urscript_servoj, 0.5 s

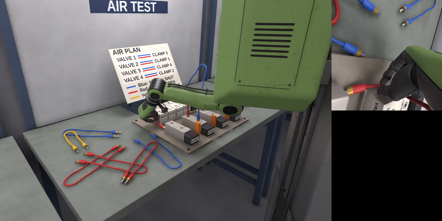R joints -2 30 105 -79 -27, 424 -426 905, -16 -72 -68, 89 20 -42, 0, tips 20 38 125, 21 56 126, 6 33 91, -10 40 107. Torso joints 814. Base. Camera 101 489 1361, 26 -88 -39, -96 -28 0
servoj([-0.0433, 0.5280, 1.8373, -1.3831, -0.4696])
rq_move(255)
set_thumb([0.020, 0.038, 0.125])
set_index([0.021, 0.056, 0.126])
set_middle([0.006, 0.033, 0.091])
set_ring([-0.010, 0.040, 0.107])
set_torso([0.814])
set_base([0.000, 0.000, 0.0000])

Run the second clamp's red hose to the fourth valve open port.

servoj([-0.0014, 0.5438, 1.9124, -1.4939, -0.4767])
set_thumb([0.020, 0.041, 0.124])
set_index([0.021, 0.054, 0.125])
set_ring([-0.010, 0.037, 0.104])
set_base([0.000, 0.000, 0.0002])
